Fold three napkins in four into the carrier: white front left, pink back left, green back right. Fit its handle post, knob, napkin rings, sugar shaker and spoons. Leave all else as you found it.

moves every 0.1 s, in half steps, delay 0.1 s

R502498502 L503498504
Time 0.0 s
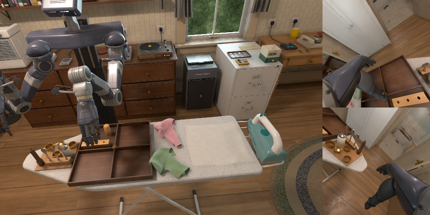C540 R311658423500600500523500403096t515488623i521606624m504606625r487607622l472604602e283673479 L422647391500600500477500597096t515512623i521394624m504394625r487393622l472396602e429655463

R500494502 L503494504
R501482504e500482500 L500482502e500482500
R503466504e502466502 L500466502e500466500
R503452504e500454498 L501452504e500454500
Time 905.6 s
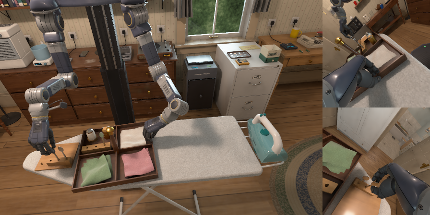C540 R376666386500600500508500400012t515533624i524559626m507560625r490540566l478539560e365640486 L482688421486599499599514507001t515461624i520445626m504445625r487446622l472449608e493635491

Rt500504500i500493499m500495500
Rt500504500m500495500
Rt500504500i500497500m500495500
Rt500503499i499499499m499499499
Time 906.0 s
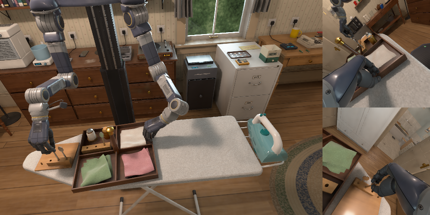C540 R376666386500600500508500400002t515536624i524552625m507554625r490540566l478539560e365640486 L482688421486599499599514507001t515461624i520445626m504445625r487446622l472449608e493635491

Rt501509496i499497498m499497497r500500498l500500498
Rt501516494i498494497m499494496r500500497l501500497
Rt502516494i498492497m499493496 Lt502481493r500502499
Rr500500497l501501497
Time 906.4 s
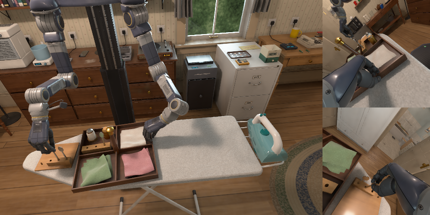C540 R376666386500600500508500400000t515538624i524552625m506553625r490540564l478539558e365640486 L482688421486599499599514507001t515461624i520445626m504445625r487446622l472449608e493635491

Rr500500497
Rt501514495m500493497l501500498
Rr500500497l500500498
hold
Rr500501497l500500498
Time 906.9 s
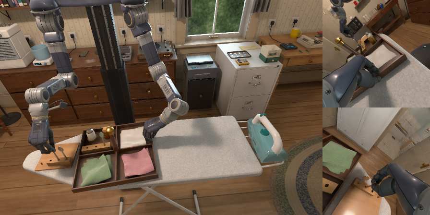C540 R376666386500600500508500400000t515539624i523551625m506553625r490540560l479540554e365640486 L482688421486599499599514507001t515461624i520445626m504445625r486446622l472449608e493635491

hold
Rl500501498
Rr499501498
hold
R498490502
R498474502r500502499l500501499
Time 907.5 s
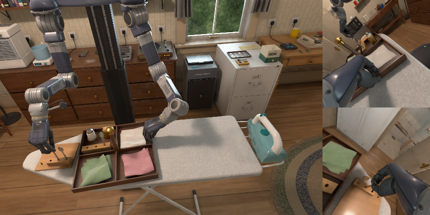C540 R376666387500600500508500400000t515539624i523551625m506553625r490541556l478541551e365640486 L482688421486599499599514507001t515461624i520445626m504445625r486446622l472449608e493635491

R499458504
R498446513
R506452529500498500500
R516470552500496500500
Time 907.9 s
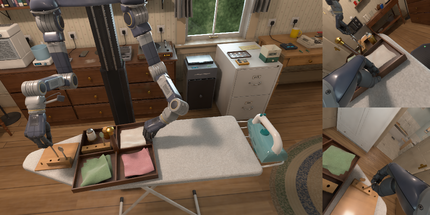C540 R376657388500600500508500400000t515539624i523551625m506553625r490543556l478542551e365639484 L482688421486599499599514507001t515461624i520445626m504445625r486446622l472449608e493635491

R531486555500496500500
R546494538500496500500
R562500522502494500500
R573502518502494500500
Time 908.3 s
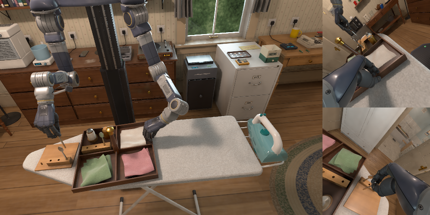C540 R384654398500600500511500401000t515539624i523551625m506553625r490543556l478542551e365641490 L482688421486599499599514507001t515461624i520445626m504445625r486446622l472449608e493635491

R577500519500494500500
R580498521500494500500
R575502520500496500500
R571508517500496500500
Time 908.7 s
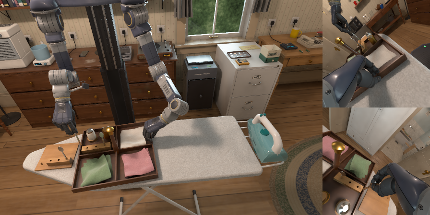C540 R401654402500600500516500401000t515539624i523551625m506553625r490543556l478542551e367641489 L482688421486599499599514507001t515461624i520445626m504445625r486446622l472449608e493635491

R562512512
R546514507
R527510505
hold
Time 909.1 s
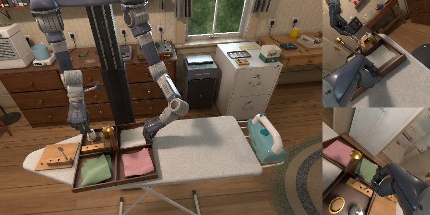C540 R414657404500600500517500401000t515539624i523551625m506553625r490543556l478542551e369640488 L482688421486599499599514507001t515460624i520445626m504445625r486446622l472449608e493635491

R500500502
hold
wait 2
R498498502498500498500
hold
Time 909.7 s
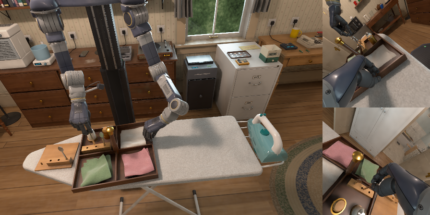C540 R414658404500600500517500401000t515539624i523551625m506553625r490543556l478542551e369640487 L482688421486599499599514507001t515461624i520445626m504445625r486446622l472449608e493635491

R500500502497500496500
R500502500497500496500
R500502500495500497500
R500504502
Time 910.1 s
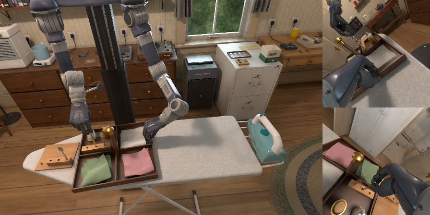C540 R415658404502600498517498401000t515539624i523551625m506553625r490543556l478542551e368640489 L482688421486599499599514507001t515461624i520445626m504445625r486446622l472449608e493635491

R498506502498500498500
R498506502
hold
R498500502
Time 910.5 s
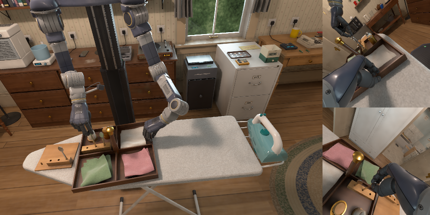C540 R415659404503600496517496402000t515539624i523551625m506553625r490543556l478542551e368641490 L482688421486599499599514507001t515461624i520445626m504445625r486446622l472449608e493635491

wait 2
R498500502
R498504502
R498508502
R498510502
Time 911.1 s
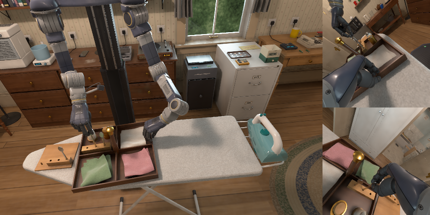C540 R415660404503600496517496402000t515539624i523551625m506553625r490543556l478542551e368641491 L482688421486599499599514507001t515461624i520445626m504445625r486446622l472449608e493635491

R498510502t500514494i498492496m500494497
R498510502
R498510502
R498512502
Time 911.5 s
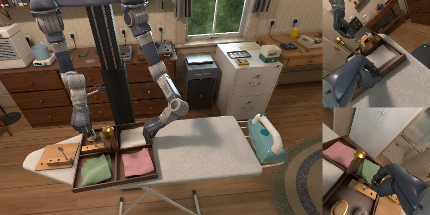C540 R415662404503600496517496402000t515539623i523551624m506553625r490543556l478542551e367641492 L482688421486599499599514507001t515461624i520445626m504445625r486446622l472449608e493635491

R498512502
R498510502
R498510502
R498510500
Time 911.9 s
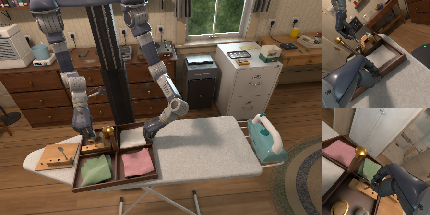C540 R415665404503600496517496402000t515538623i523551624m507553625r490543556l478542551e367641493 L482688421486599499599514507001t515461624i520445626m504445625r486446622l472449608e493635491

R498508500
R498506502
hold
hold
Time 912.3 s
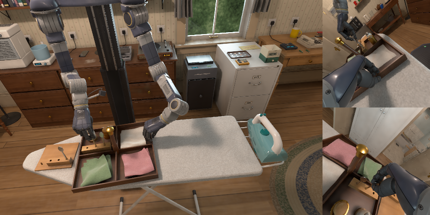C540 R415667404503600496517496402000t515538623i523551624m507553625r490543556l478542551e367641493 L482688421486599499599514507001t515461624i520445626m504445625r486446622l472449608e493635491

hold
R498500502t500507498i499496499m500497499
Rt500501500i500499500m500499500
Rt500498500i500501500m500502500
Rt500497500i500503500m500503500
Rt500497500i500504500m500504500
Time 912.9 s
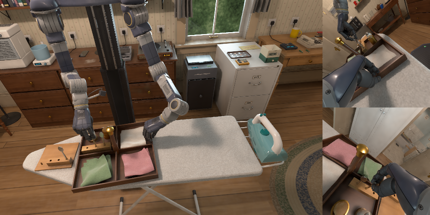C540 R415667404503600496517496402002t514536624i523552625m507554625r490543556l478542551e366641493 L482688421486599499599514507001t515461624i520445626m504445625r486446622l472449608e493635491

R498500500t500492500i500511500m500510500r500499502l500499501
Ri500512500m500510500r500497503l501498505
Rr500499505l500499504
Rt501497501i500505501r500499503l501498504
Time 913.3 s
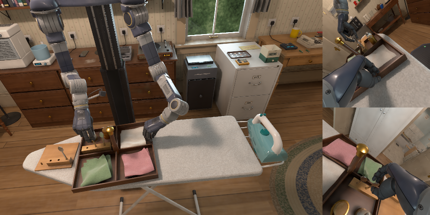C540 R415667404503600496517496402019t514529624i523563625m507564625r490541558l478540553e366641493 L482688421486599499599514507001t515461624i520445626m504445625r486446622l472449608e493635491

Rr500501505l500499504
R498490502r500499505l501499504 Lt501481493
R498476502r500499505
R494460501502500502500
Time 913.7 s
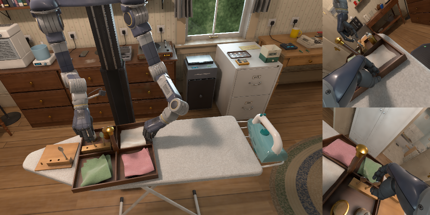C540 R415666404503600496517496402024t515527625i523566626m507566625r490541564l479539558e367641493 L482688421486599499599514507001t515461625i520445626m504445625r486446622l472449608e493635491

R490446500507502505500l500500501
R476450494507504505500
R460468483503504504500
R444484472500504502500
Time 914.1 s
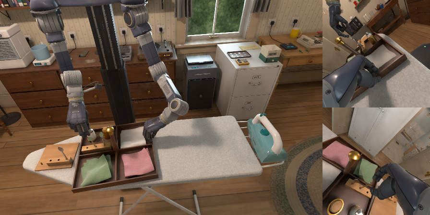C540 R411656402500600500515500401024t515527625i523566626m507566625r490540566l478539559e369640488 L482688421486599499599514507001t515460625i520445626m504445626r486446622l472449608e493635491

R434490464500506500500
R429494463500506500500
R428498465500506500500
R432502467500506500500
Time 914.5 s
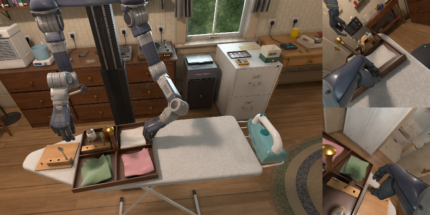C540 R397654394500600500511500401024t515527625i523566626m507566625r490540566l478539560e368640485 L482688421486599499599514507001t515460625i520445626m504445626r486446622l472449608e493635491

R437506470
R451514477500504500500
R471522485
R489520494
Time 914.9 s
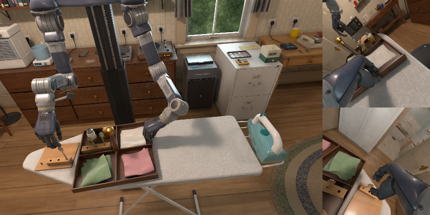C540 R385657388500600501508501400024t515527625i523566626m507566625r490540566l478539560e367639482 L482688421486599499599514507001t515461625i520445626m504445626r486446622l472449608e493635491

R496510499
hold
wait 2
R498504502
R498510502
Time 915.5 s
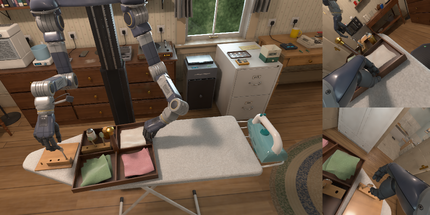C540 R385659387500600500508500400024t515527625i523566626m507566625r490540566l478539560e367639482 L482688421486599499599514507001t515461625i520445626m504445626r486446622l472449608e493635491

R498514502
R498518502
R498520502
R498520502
